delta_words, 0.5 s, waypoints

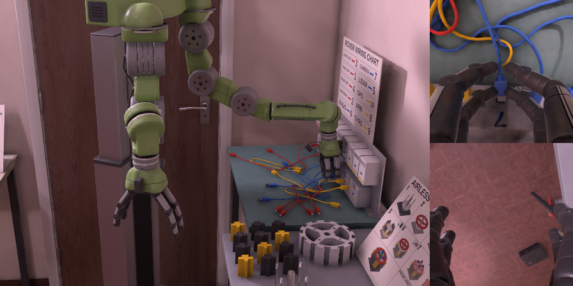R -153 654 1141, 0 100 0, 96 0 -29, 126, tips 18 -74 147, 18 74 147, -18 74 147, -18 -74 147. L 447 868 1891, 12 99 2, -10 -1 99, 8, tips 18 12 147, 18 -12 147, -18 -11 146, -18 11 146. Base. Camera 918, 0 37 93, 100 -1 0

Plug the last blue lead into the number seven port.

R right 0 L right 5 away 1 tipaway 0 open 1t500500500i500499500m500503499r500498500 B500500500
